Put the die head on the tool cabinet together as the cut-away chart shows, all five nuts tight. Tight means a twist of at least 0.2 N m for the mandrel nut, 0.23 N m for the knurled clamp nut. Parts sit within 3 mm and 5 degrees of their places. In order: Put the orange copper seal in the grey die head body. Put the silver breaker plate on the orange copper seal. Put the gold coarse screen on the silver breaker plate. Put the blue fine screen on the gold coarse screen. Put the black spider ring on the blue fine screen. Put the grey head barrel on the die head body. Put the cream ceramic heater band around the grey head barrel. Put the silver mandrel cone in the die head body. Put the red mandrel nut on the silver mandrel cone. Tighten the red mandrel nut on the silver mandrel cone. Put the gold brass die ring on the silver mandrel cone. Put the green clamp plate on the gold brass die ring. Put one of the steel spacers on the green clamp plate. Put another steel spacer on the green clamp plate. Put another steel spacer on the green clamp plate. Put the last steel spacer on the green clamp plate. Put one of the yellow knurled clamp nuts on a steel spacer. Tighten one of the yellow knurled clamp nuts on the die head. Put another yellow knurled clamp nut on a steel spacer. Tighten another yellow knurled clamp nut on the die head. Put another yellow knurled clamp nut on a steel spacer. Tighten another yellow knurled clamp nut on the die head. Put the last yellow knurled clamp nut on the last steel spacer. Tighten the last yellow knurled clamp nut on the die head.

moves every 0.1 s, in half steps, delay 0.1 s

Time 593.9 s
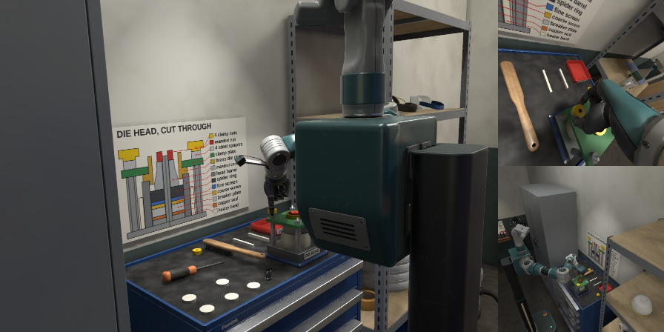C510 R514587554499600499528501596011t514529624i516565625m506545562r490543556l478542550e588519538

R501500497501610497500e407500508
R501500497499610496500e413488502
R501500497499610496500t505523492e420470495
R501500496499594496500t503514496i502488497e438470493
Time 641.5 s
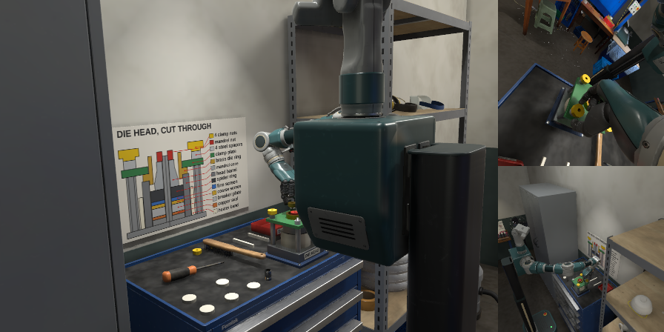C510 R532586572499600500565500424018t515523624i515570626m506543574r490540566l478539560e574521539

Rt501502500i501495499
Rt501512498i501486497m500500498r500501498l501501498
Rt502521495i503479494m500500497r500500497l501500497
R501498496500514500500t502521493i503478492m500500497r500500497l501500497
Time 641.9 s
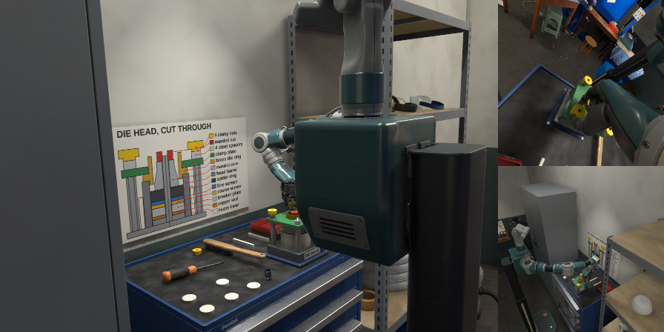C510 R532587572500600500568500427014t515526624i515567625m506543573r490540566l479539559e573521539

R499498498500554500500t502522493i503478492m500500497r500500497l501500497
R499498498500594500500m500500497r500500497
R501498497503612501500m500500497r500500497l500500498e543512501
R501498497503614501500i504477492m500500497r500500497l500500498
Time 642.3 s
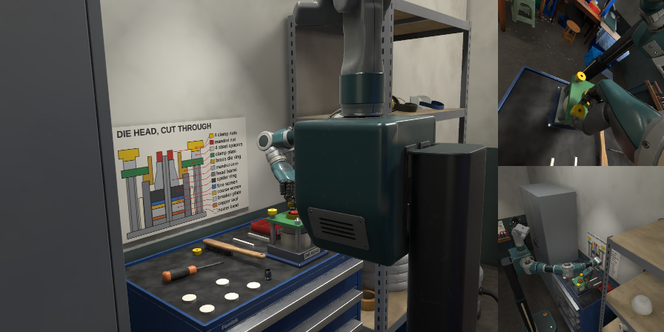C510 R532587572500600500538499408012t515528624i515566625m506543569r490540561l479539555e575523539

R499498498501616502500
R499498498501616502500m500500497r500501497l500501498e596504484
R501498497501616502500
R501498497501616502500
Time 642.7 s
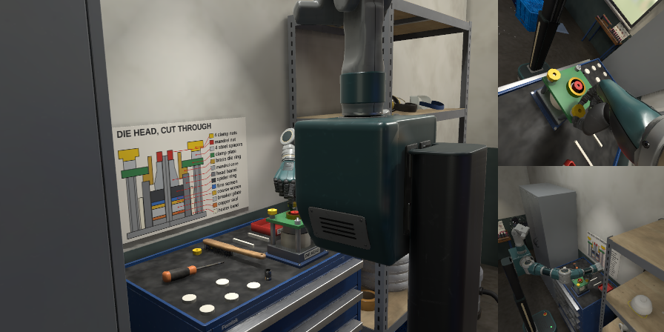C510 R532587572501600500449501414012t515528624i515566625m506543565r490540558l479540553e598524536

R501498497501616502500m500501498r499501499l500501499e606500459
R501498497501612502500
R501498497501602502500
R501498497500594500500m500501499r500502499l500501499
